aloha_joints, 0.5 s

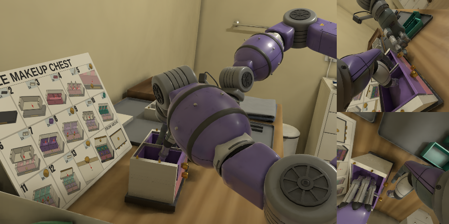R joints 140 38 -127 107 111 -27 150, 532 -7 86, 19 93 -30, 2 -31 -95, 15, tips 16 26 124, 15 67 125, 6 44 74, -10 41 65. L joints 94 28 -52 83 81 -73 -53, 599 41 86, 26 -3 -96, 1 100 -2, 29, tips 15 -25 125, 21 -69 125, 4 -69 125, -13 -70 122. Torso joints 333. Base. Camera 419 728 426, 24 -92 -32, -95 -28 9
[1.647, 0.486, -0.902, 1.457, 1.411, -1.271, -0.929, 0.31, 0.015, -0.025, 0.125, 0.021, -0.069, 0.125, 0.004, -0.069, 0.125, -0.013, -0.070, 0.122, 2.449, 0.659, -2.223, 1.860, 1.941, -0.467, 2.624, 0.15, 0.016, 0.026, 0.124, 0.015, 0.067, 0.125, 0.006, 0.044, 0.074, -0.010, 0.041, 0.065, 0.333, 0.000, 0.000, 0.000]

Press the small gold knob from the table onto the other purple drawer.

[1.638, 0.482, -0.916, 1.437, 1.395, -1.267, -0.942, 0.31, 0.015, -0.024, 0.125, 0.022, -0.069, 0.126, 0.004, -0.069, 0.125, -0.013, -0.070, 0.122, 2.412, 0.643, -2.183, 1.795, 1.979, -0.502, 2.568, 0.15, 0.015, 0.026, 0.124, 0.015, 0.068, 0.125, 0.006, 0.043, 0.074, -0.010, 0.041, 0.065, 0.332, 0.000, 0.000, 0.000]
